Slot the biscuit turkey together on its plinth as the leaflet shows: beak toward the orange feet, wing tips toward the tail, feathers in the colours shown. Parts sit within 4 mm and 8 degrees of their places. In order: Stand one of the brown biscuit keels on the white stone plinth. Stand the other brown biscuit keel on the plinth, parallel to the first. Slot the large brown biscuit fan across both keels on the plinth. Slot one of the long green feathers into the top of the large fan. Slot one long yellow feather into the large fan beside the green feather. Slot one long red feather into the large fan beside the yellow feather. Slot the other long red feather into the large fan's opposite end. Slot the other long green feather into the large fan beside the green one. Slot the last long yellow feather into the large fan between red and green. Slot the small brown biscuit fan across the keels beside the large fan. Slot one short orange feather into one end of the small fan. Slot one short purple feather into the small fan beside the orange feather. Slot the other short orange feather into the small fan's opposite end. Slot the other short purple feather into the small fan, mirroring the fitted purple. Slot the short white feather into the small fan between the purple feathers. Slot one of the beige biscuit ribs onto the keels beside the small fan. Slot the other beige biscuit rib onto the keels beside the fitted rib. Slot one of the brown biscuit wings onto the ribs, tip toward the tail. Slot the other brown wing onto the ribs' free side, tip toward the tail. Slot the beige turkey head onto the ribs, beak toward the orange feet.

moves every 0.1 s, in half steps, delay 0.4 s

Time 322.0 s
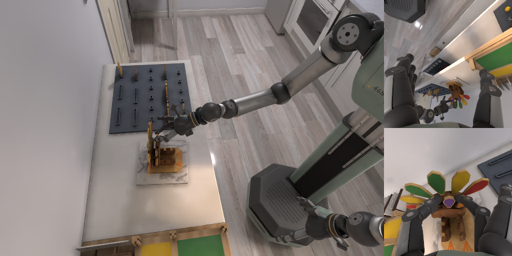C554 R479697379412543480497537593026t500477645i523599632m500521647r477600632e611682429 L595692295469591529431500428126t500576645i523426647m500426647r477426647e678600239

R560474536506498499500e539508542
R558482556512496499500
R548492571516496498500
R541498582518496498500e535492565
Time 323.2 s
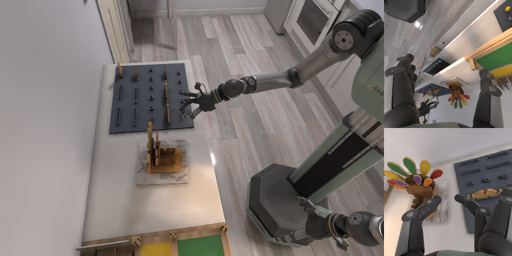C554 R504695410414550486492515599026t500477645i523603629m500521647r477603629e634681455 L595692296469591529431500428126t500576645i523426647m500426647r477426647e678600239

R538532570512498499500
R521536566508498499500e527478529
R501542560506498499500
R481542544
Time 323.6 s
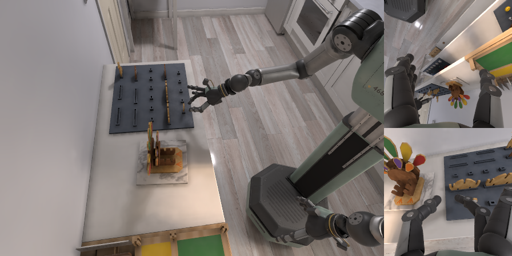C554 R514703426415552488489506599026t500477645i523603629m500521647r477603629e646677465 L595692296469591529431500428126t500576645i523426647m500426647r477426647e677600239

R467538528
R467528512
R474518505
R488508501
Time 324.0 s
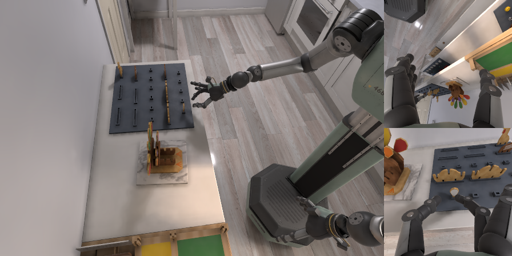C554 R517711440416553490488500599026t500477645i523603629m500521647r477603629e652672472 L595692296469591529431500428126t500576645i523426647m500426647r477426647e677600239

hold
R502498500
hold
hold
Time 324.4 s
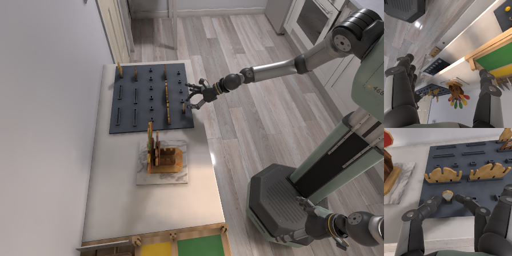C554 R510717443416553490488500599026t500477645i523603629m500521647r477603629e646673470 L595692296469591529431500428126t500576645i523426647m500426647r477426647e677600239

hold
hold
R502498498
hold
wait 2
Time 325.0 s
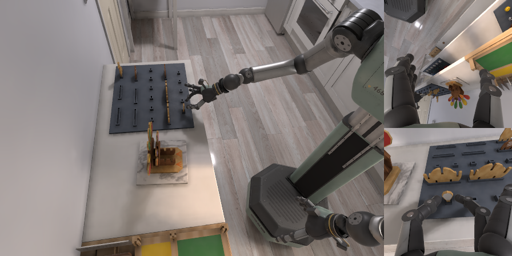C554 R509717443416553490488500599026t500477645i523603629m500521647r477603629e645674470 L595692296469591529431500428126t500576645i523426647m500426647r477426647e677600239

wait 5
R500498500t500497500m500503500
R498498500t500494500m500506500
R494500499
R490504499
R488506499
R486504500502500498500
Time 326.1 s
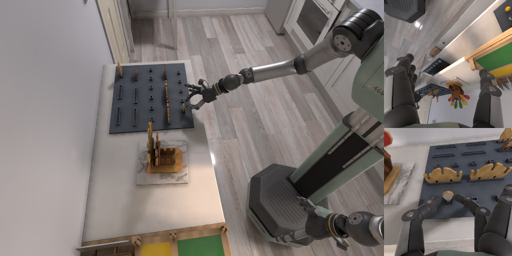C554 R509717442416553490488500599027t500477645i523603629m500522647r477603629e645674470 L595692296469591529431500428126t500576645i523426647m500426647r477426647e677600239

R488502499
R492502499
hold
hold
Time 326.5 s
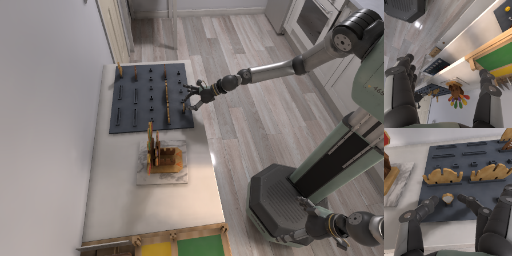C554 R507719442416553490488500599038t500472645i523603629m500527647r477603629e643674469 L595692296469591529431500428126t500576645i523426647m500426647r477426647e677600239

hold
R502498500
hold
hold
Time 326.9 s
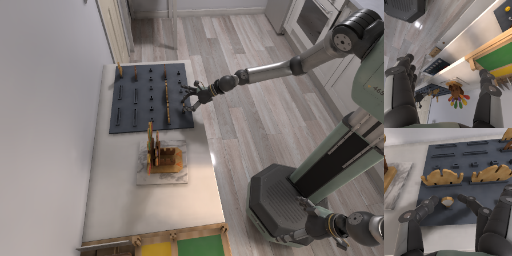C554 R505719442417554490488499599038t500471645i523603629m500527647r477603629e640675469 L595692296469591529431500428126t500576645i523426647m500426647r477426647e677600239

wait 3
Rt500501500m500498500
R504498498t500504500m500495500
Rt500508500m500491500
Rt500511500m500495500
Rt500505500m500494500
Rt500505500m500495500
Rt500502500m500496499
Rt500505499i500497502m500491497r500497503
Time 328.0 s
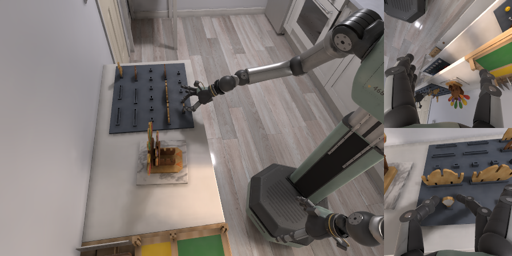C554 R505720442417554490488499599030t500474645i523603629m500523647r477603629e640675468 L595692296469591529431500428126t500576645i523426647m500426647r477426647e677600239

Ri500494505m500493497r500494505
Rt500504499i500494505m500495499r500494505
Ri500494505m500496499
Ri500494504r500496503
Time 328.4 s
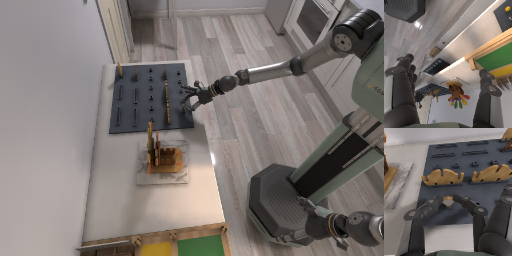C554 R505720442417554490488499599019t500481645i523603629m500517647r477603629e640675468 L595692296469591529431500428126t500576645i523426647m500426647r477426647e677600239

Rt500503499i500497502
Ri500497502r500497502
Ri500498501m500495498r500497502
hold
